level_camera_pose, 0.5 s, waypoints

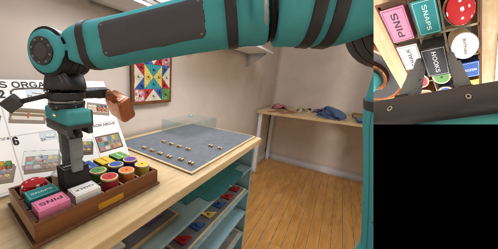R -242 186 399, 0 100 0, -79 0 62, 38. Camera 1136, 1 22 97, 100 -4 0
R440547350500600500421500562038

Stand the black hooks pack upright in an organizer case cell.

R440550350500600500421500561033
